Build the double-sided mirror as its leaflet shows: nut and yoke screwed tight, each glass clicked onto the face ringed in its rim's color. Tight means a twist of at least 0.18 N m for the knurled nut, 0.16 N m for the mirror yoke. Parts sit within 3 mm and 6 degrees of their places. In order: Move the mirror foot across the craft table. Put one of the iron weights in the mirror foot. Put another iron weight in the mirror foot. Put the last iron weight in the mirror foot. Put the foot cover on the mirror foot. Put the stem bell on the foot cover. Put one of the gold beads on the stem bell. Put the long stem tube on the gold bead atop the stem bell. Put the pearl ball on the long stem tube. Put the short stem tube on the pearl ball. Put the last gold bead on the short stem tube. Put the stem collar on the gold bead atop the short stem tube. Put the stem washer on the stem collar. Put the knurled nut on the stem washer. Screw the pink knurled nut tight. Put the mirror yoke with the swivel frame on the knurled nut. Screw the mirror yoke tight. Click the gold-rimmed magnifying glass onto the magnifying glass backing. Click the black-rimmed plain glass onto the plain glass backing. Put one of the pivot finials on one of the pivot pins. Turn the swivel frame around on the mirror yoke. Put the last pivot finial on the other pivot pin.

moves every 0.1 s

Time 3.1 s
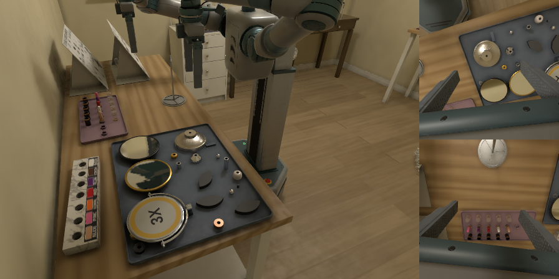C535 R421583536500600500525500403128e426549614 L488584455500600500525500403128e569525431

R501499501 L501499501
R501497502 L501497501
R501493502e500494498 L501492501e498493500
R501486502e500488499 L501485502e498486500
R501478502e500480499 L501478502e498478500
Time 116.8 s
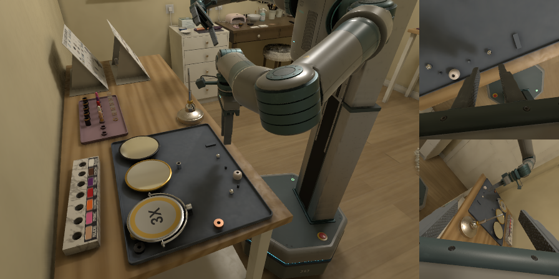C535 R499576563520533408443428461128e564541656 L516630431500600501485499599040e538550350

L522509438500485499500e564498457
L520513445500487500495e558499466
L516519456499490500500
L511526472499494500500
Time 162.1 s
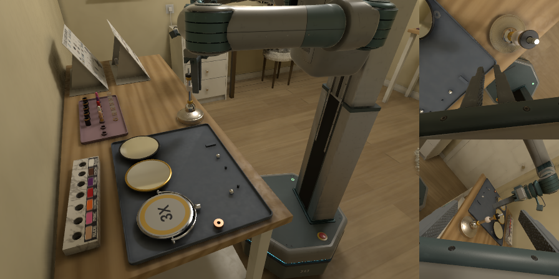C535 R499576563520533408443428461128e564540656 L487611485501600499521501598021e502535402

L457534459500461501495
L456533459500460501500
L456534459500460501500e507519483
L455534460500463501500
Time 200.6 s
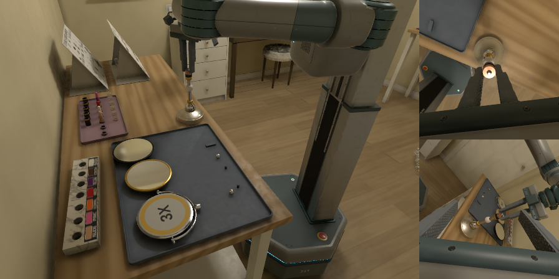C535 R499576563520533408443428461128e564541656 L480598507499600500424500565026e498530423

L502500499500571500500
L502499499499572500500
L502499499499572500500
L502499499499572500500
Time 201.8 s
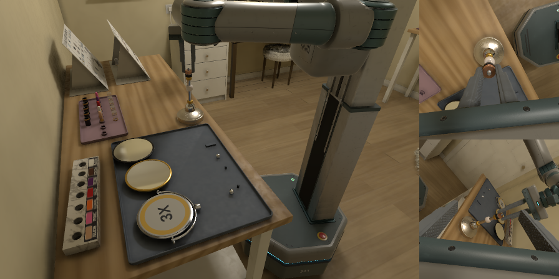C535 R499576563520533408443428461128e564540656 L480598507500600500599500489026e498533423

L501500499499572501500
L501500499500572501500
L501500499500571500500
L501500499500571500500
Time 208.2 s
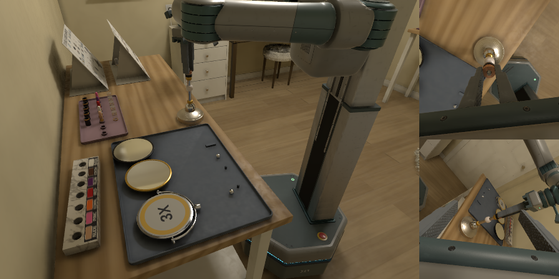C535 R499576563520533408443428461128e564541656 L480598507500600500555500583024e498532423

L501499499500572500500
L501499499500571500500
L501499499500571501500
L501499499500572501500
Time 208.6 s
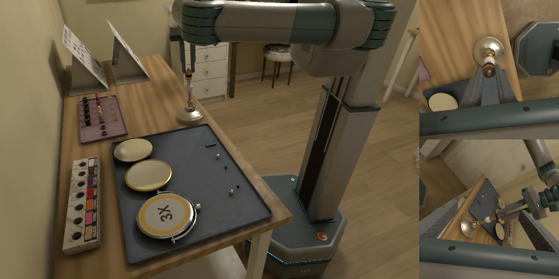C535 R499576563520533408443428461128e564541656 L480599507500600500599500514024e498533423

L501499499500572501500
L501499499500572501500
L501499499500572501500
L501499499500572501500
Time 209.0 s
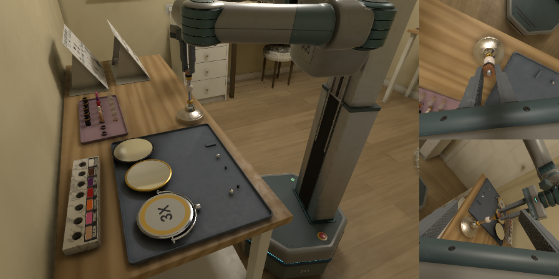C535 R499576563520533408443428461128e564541656 L480599507500600500576500435024e498534423

L501499499500572501500
L501499499500572501500
L501499499500572501500
L501499499500572500500
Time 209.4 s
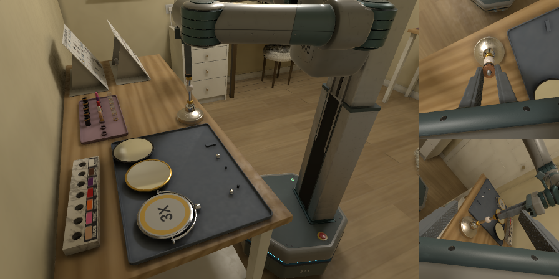C535 R499576563520533408443428461128e564541656 L480599507500600500501500400024e498535423

L501499499500572500500
L501499499500572500500
L501499499500572500500
L501499499500565501500
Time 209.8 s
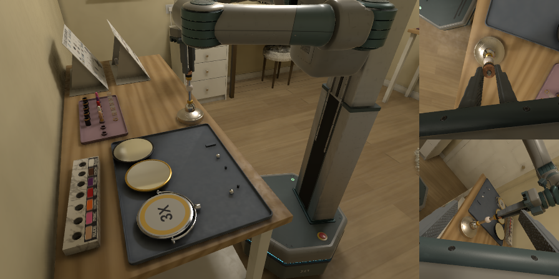C535 R499576563520533408443428461128e564541656 L480599507500600500425500433024e498535423

L501499499500543501500
L501499499500521501500
hold
hold
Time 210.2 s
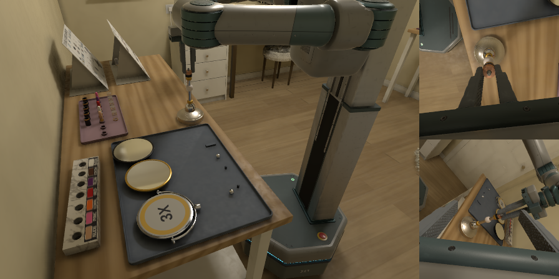C535 R499576563520533408443428461128e564541656 L480599507500600500406500466024e498535423

hold
L501499499500500500514
L501499499500500500512
hold
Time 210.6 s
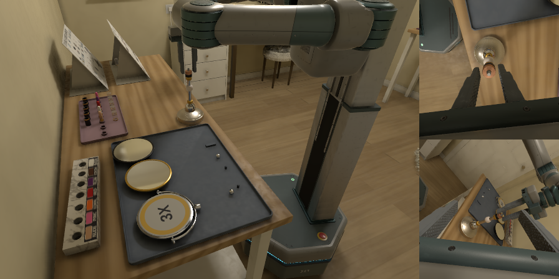C535 R499576563520533408443428461128e564541656 L480599507500600500406500466036e498535423

L501499499500484501500
L502499499500461501500
L502499499500441500500
L501499499500433500500
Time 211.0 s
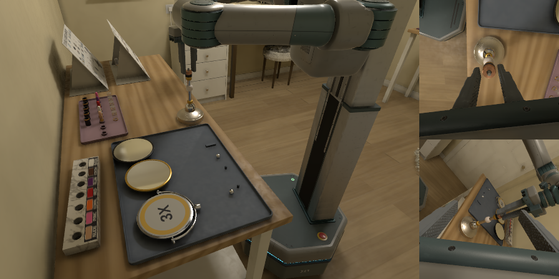C535 R499576563520533408443428461128e564541656 L480599507500600500424500435036e498535423

L501499499500430500500
L501499499500430500500
L501499499501429500500
L501499499501429500500
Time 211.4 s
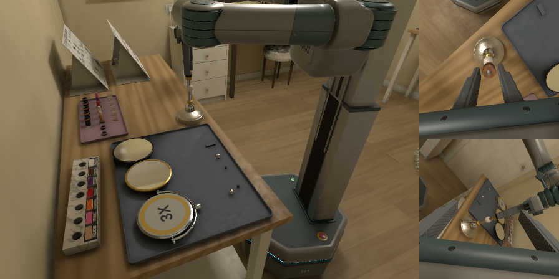C535 R499576563520533408443428461128e564541656 L480599507500600500496500400036e498535424

L501499499501429500500
L502499499500430500500
L502499499500430500500e500495502
L501499500500430500500
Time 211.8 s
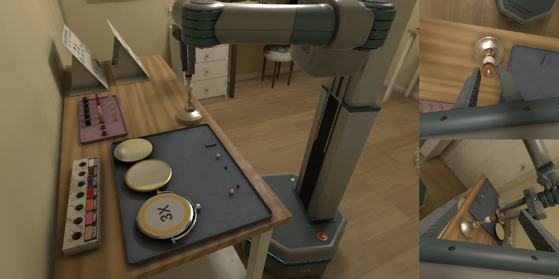C535 R499576563520533408443428461128e564541656 L480599507500600500571500430036e498534424

L501499500500429501500
L501499499500429500500
L502499499501430500500
L501499499501430500500
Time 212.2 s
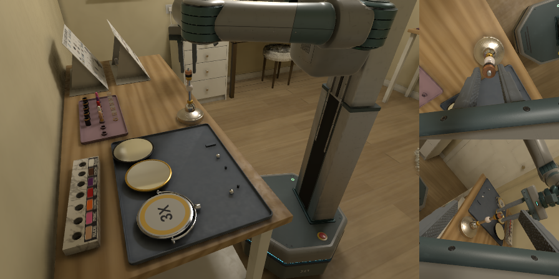C535 R499576563520533408443428461128e564541656 L480599507500600500600500506036e498533424

L502499499501430500500
L501499499500429500500
L501499499500429500500
L501499499500430500500
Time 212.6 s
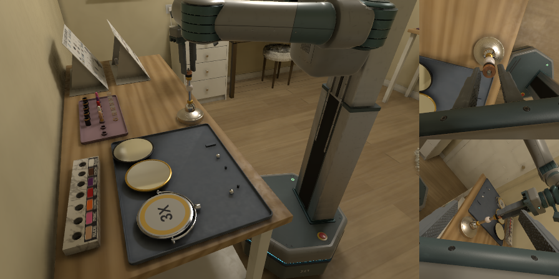C535 R499576563520533408443428461128e564541656 L480599507500600500563500578036e498532423

L501499499500446500500
L501499499500469501464
hold
hold
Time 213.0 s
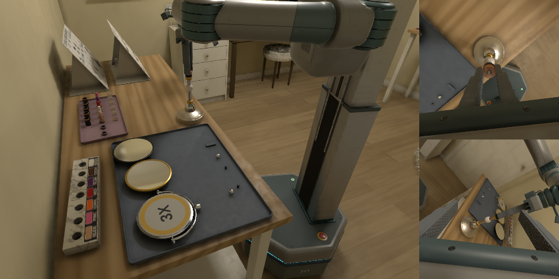C535 R499576563520533408443428461128e564541656 L480599507500600500520500598025e498532423

hold
hold
L502500499500516500500
L502501499500539500500
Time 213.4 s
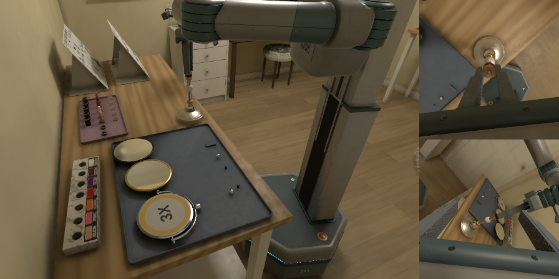C535 R499576563520533408443428461128e564541656 L480599507499600500529500596025e498532423

L502502499500559500500
L502502499500568500500
L501502499500570500500
L501502499499571500500
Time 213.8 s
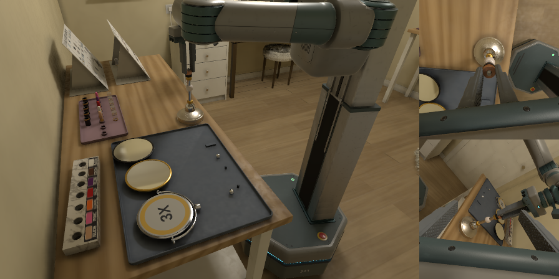C535 R499576563520533408443428461128e564540656 L480599507499600500587500548025e498533423

L501502499499571500500
L501502499499571500500
L501502499500571500500
L501502499500571500500
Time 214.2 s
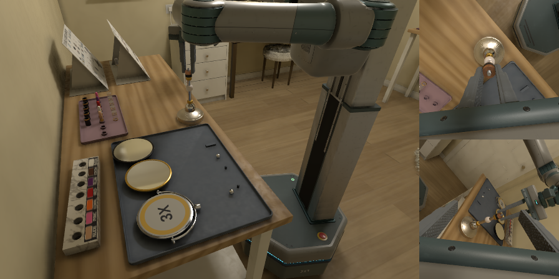C535 R499576563520533408443428461128e564541656 L480599507500600500595500468025e498533424

L501502499500568500500
L501502499500564500500
L501502499500561500500
L501501499500560500500
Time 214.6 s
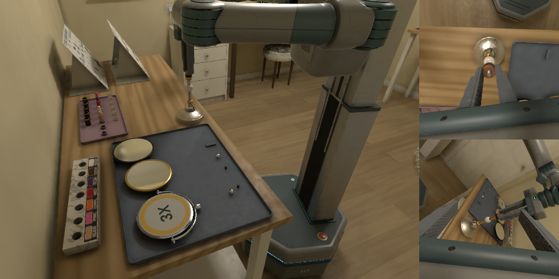C535 R499576563520533408443428461128e564541656 L480599507500600500547500412024e498534423

L501501499500560500500
L501501499500560501500
L501501499500560501500
L501501499500560501500
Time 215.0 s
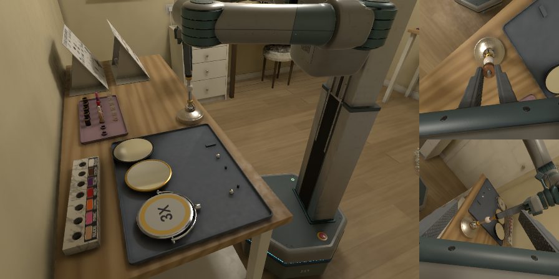C535 R499576563520533408443428461128e564541656 L480599507500600500480500402024e498535423

L501501499499560500500
L501501499499560500500
L501501499499560500500
L501501499500560500500
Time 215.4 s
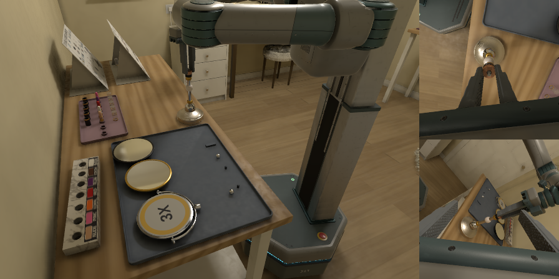C535 R499576563520533408443428461128e564541656 L480599507500600500421500438024e498535423

L501501499500546500500
L501501499500527500500
hold
hold
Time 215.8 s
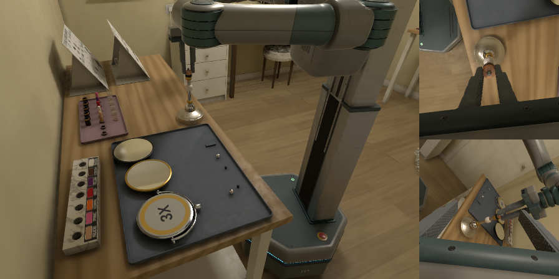C535 R499576563520533408443428461128e564541656 L480599507500600500406500466024e498535424

L502501499
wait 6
L501499499
hold
hold
hold
L502500499500500500514
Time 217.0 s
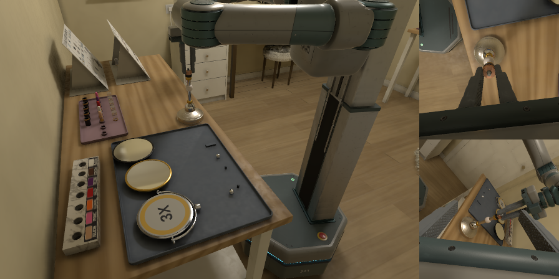C535 R499576563520533408443428461128e564541656 L480599507500600500406500466024e498535424

L502501498500497500512
L502501498500478500500
L501500498500455500500
L501499499500438500500
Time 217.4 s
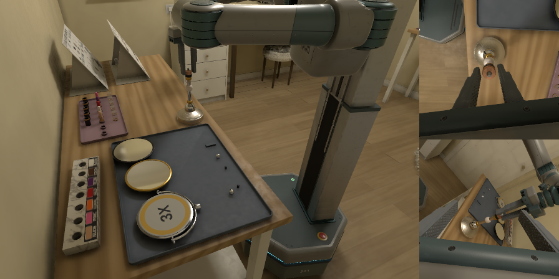C535 R499576563520533408443428461128e564541656 L480600507500600500421500439036e498535423

L501498499500432500500
L502499500500430500500
L502499499500431500500
L501499499500446500500
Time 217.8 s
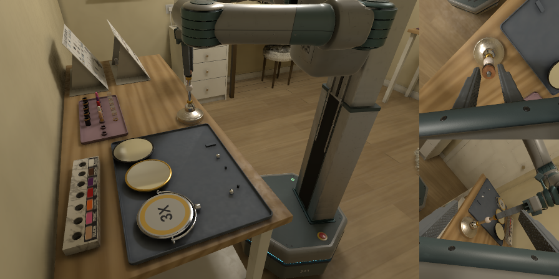C535 R499576563520533408443428461128e564541656 L480599507500600500490500401036e498535424

L501499499500469500464
hold
L501499499500497500500
hold
hold
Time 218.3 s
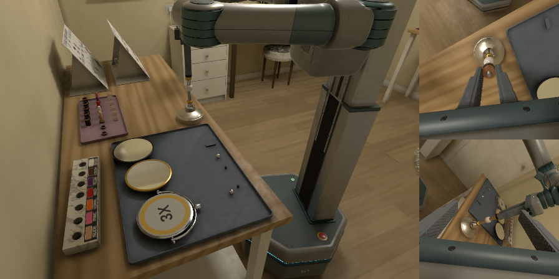C535 R499576563520533408443428461128e564541656 L480599507500600500508500400026e498535424

L502500499
L502502499
L501503498500510500500
L501503499500523500500
L501503499500535500500
L501503499500541500500
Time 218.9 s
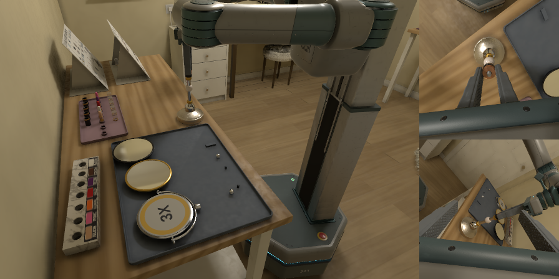C535 R499576563520533408443428461128e564540656 L480600507500600500488500401026e498535424

L501502499500542500500
L502502499500542500500
L502501499500542500500
L502501499500542500500
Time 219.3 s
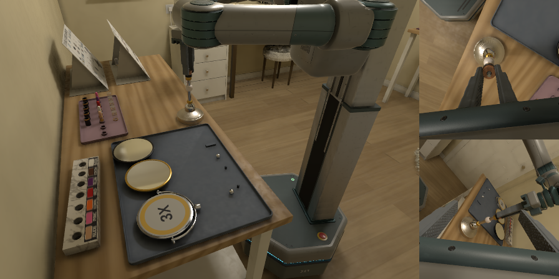C535 R499576563520533408443428461128e564541656 L480600507500600500443500418024e498535424

L501501499500533500500
L501501499500520500500
hold
hold
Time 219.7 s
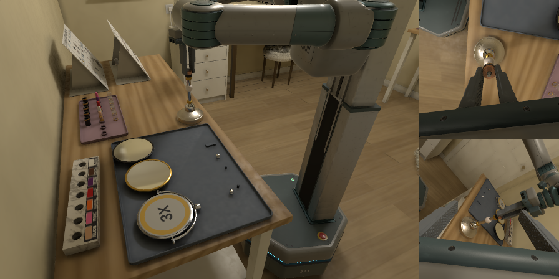C535 R499576563520533408443428461128e564541656 L480600507500600500422500437024e498536424

hold
L501499499500500500500
hold
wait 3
L501499499500500500521
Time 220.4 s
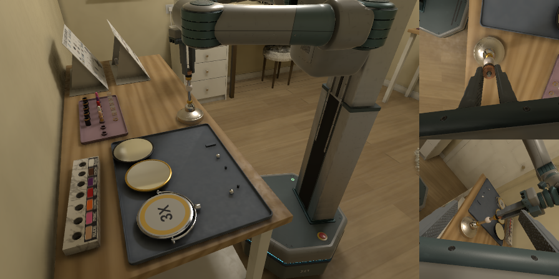C535 R499576563520533408443428461128e564541656 L480600507500600500422500437027e498535424

hold
hold
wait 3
R501497499 L501497499
R501492499e497493499 L501492499e500494502
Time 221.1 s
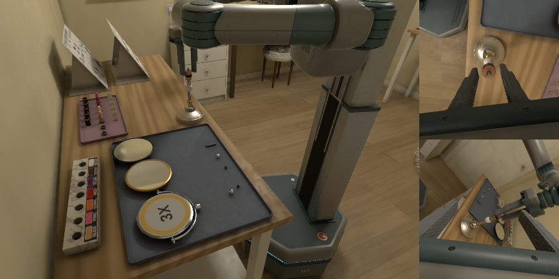C535 R499576563520533408443428461128e564540656 L480600507500600500422500437045e498535424

R501483499e497485499 L501483499e500485502
R502474499e498477499 L502474499e500476502
R502467499e498474500 L502467499e500471502
R502468499e498474499 L502468499e500472502
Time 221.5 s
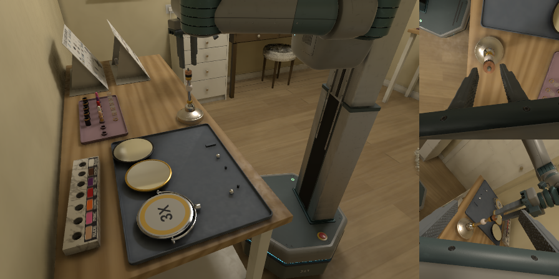C535 R499567563520533408443428461128e564534656 L480591507500600500422500437045e498528424

R501470499e497474499 L501470499e500473502
R501472499e497474499 L501473499e500474502
R501472499e497473499 L501472499e500474502
R501471499e497473499 L501471499e500473502
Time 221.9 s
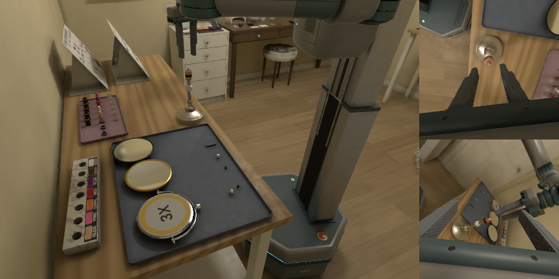C535 R499558563520533408443428461128e564525656 L480581507500600500422500437045e498519424

R502473499e497473499 L501473499e500474502
R502478499e497474499 L501478499e500477502
R502486499e497483499 L501487499
hold
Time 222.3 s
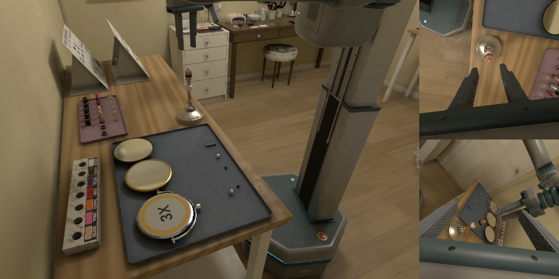C535 R499551563520533408443428461128e564516656 L480575507500600500422500437045e498511424

hold
hold
hold
L502498499
hold
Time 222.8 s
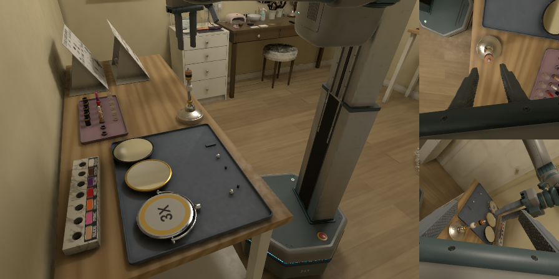C535 R499551563520533408443428461128e564515656 L480575507500600500422500437045e498510424

R501499498 L502500494
L503506481500499500500
L505514466500494500500
L507520451500482500500
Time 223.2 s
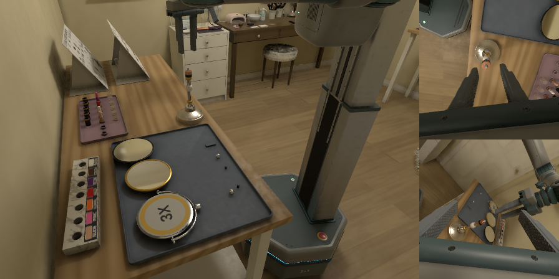C535 R499551563520533408443428461128e564515656 L481578500500600500425500434045e498512419

L508524441500469500503
L508525437500457500500
L509526437500449500494
L509526438500443500500
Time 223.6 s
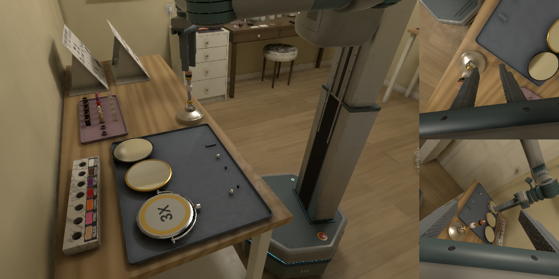C535 R499551562520533408443428461128e564515656 L483586480500600500466500406042e503517399

L509526438500439500500
L508526439500437500500
L507525442500436500500
L507523444500436500500
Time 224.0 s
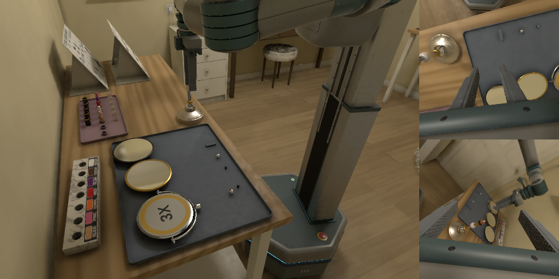C535 R499551563520533408443428461128e564515656 L485596459499600500539500408042e512524381

L507523447500436499497
L507522448500436500500
L506523449500435500497
L506522449500435500500e532514465
